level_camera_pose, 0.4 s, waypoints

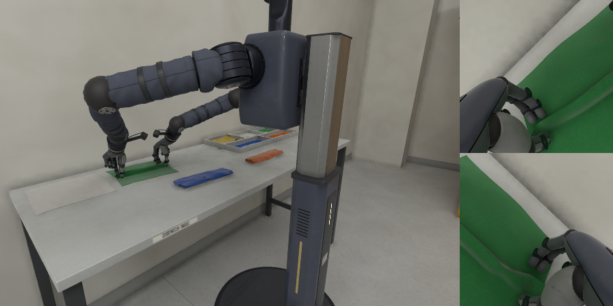R -325 395 1158, -1 100 1, -80 -1 59, 38, tips 15 19 125, 24 72 125, 7 73 125, -10 41 66, -22 39 59. L -464 396 1016, 0 100 0, 61 0 -79, 19, tips 16 -31 124, 23 -64 125, 6 -65 125, -10 -41 65, -21 -39 58. Base. Camera 1211, 0 29 96, 100 0 0
R419599540499600501420499559038t500500500i500500500m500500500r500500500l500500500 L384599504500600500561500421019t500500500i500500500m500500500r500500500l500500500 B500500500

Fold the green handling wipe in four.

R420598539499600501420499559039t500500499m499500500 L384600504500600500561500421020t500501500l501500499
